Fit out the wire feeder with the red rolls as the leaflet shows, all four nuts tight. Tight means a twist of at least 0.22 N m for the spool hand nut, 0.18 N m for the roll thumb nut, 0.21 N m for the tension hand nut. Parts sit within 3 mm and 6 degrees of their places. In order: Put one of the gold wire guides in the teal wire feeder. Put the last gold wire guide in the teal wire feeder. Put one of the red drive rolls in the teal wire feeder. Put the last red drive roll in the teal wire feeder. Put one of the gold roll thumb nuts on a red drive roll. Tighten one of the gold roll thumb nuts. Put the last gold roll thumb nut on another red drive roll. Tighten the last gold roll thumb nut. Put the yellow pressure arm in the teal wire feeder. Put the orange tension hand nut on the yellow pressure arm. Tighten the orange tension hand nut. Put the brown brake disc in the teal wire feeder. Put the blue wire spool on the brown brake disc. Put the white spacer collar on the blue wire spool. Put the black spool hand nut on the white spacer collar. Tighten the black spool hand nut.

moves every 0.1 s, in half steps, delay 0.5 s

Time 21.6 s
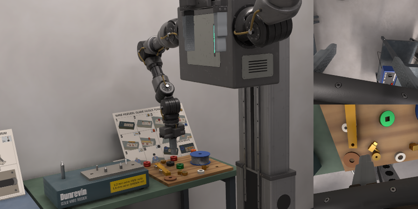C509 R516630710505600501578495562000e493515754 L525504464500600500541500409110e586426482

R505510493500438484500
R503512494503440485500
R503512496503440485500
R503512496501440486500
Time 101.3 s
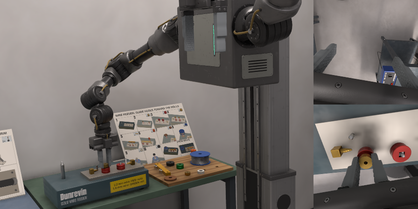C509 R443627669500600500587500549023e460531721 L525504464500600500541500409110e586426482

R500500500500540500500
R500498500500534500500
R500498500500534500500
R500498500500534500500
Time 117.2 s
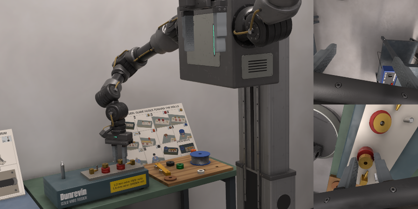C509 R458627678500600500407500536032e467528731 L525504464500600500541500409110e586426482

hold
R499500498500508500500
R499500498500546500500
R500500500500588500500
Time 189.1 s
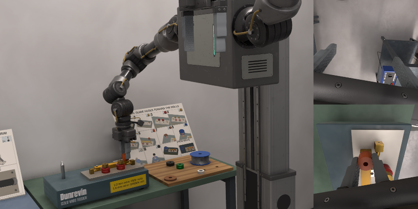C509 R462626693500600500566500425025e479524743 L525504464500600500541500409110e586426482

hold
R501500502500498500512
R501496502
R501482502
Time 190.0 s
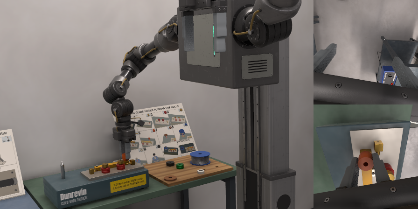C509 R462626693500600500564500423035e479524743 L525504464500600500541500409110e586426482

R595542507499444498500
R595552507500444500512
R592558506500446500500
R585560505500448500500
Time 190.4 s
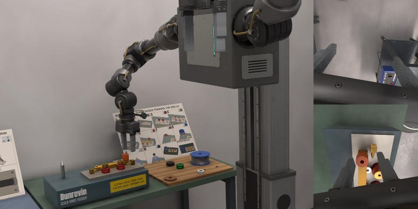C509 R468617693499600500573500431044e479518746 L525504464500600500541500409110e586426482

R583564505500450500500
R575564504500454500500
R562560504498462501500
R548552503498472501500
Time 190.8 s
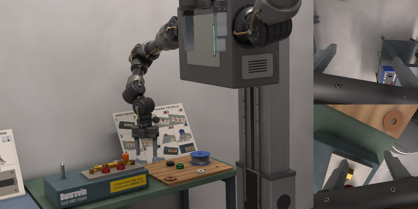C509 R488627694500600500594500465070e485520748 L525504464500600500541500409110e586426482

R531540503500482500500
R516528500500490500500
R504514500
hold
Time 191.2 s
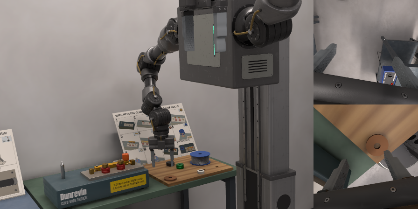C509 R504640695500600500600500499070e492529748 L525504464500600500541500409110e586426482

hold
hold
R501508497
R501516497
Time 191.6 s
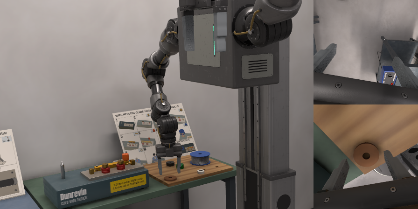C509 R510648696500600500599500510070e498536747 L525504464500600500541500409110e586426482

R500520496
R501520497
R501516497
R500512500
R500506500
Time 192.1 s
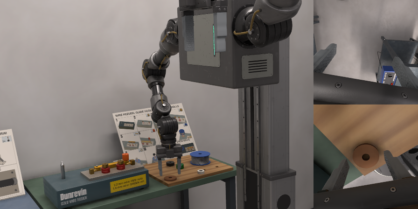C509 R510649695500600500599500510070e498536747 L525504464500600500541500409110e586426482

hold
hold
R500500500500500500460
R500500500500500500460
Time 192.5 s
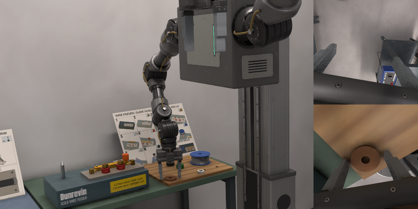C509 R510653695500600500599500510070e499539745 L525504464500600500541500409110e586426482

R500500500500500500460
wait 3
R500500500500500500460
R500500500500500500490
R500500500500500500490
R500500500500500500490
hold
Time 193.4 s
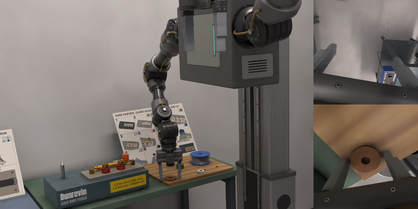C509 R510653695500600500599500510065e499540745 L525504464500600500541500409110e586426482

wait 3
R500482500
R497462499
R487440498500498500500
R476430493
R458422487500498500500
R442422482500498500500
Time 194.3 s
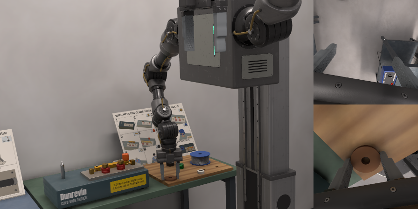C509 R510653695500600500599500510055e499540745 L525504464500600500541500409110e586426482

R427426479500496500500
R418436477
R411444476502496499500
R406450475502496499500
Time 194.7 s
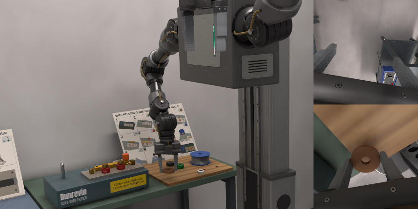C509 R508642694500600500599500511055e496533748 L525504464500600500541500409110e586426482

R403458474502496499500e451500470
R402466472500496500500e453500469
R400470473500496500500
R399472471500496500500
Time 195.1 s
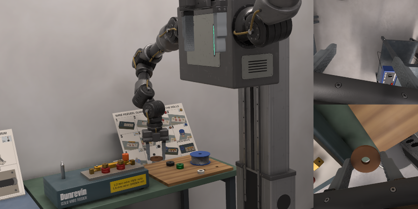C509 R494627690500600499599501513055e487525747 L525504464500600500541500409110e586426482

R398476469500496500500e451498461
R400480468500496500500e443486456
R397482470501496502500e442480452
R397486470501496502500e442478450
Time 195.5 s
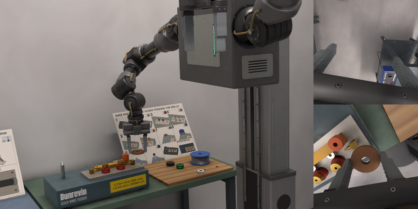C509 R474618685500600500599500516055e477524742 L525504464500600500541500409110e586426482

R397490470500496500500e444476449
R397490470500496500500e448484444
R397494470501496502500e454492441
R399498471501494502500e452488435
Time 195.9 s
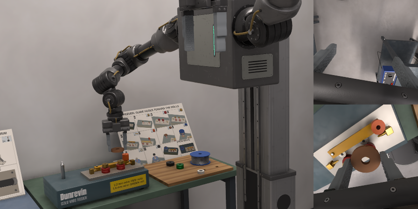C509 R453613679500600499598500519055e467523734 L525504464500600500541500409110e586426482

R399502471
R403506474501496502500
R418512477500496500500
R436516480
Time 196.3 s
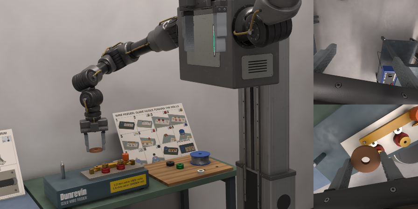C509 R428610672501600500597499523055e453519720 L525504464500600500541500409110e586426482

R459518488499498503500
R476518495
R491512500
hold
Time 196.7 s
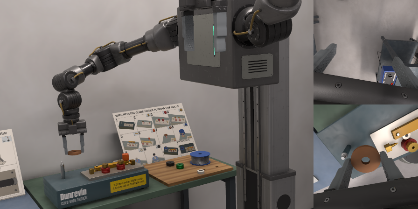C509 R410611667501600500597499525055e446518709 L525504464500600500541500409110e586426482

hold
hold
hold
R500504500
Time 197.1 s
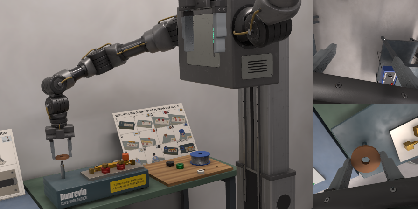C509 R400614664500600499596500527055e443520699 L525504464500600500541500409110e586426482

R500510500
R500512500
R500512500
R500512500
R500512500
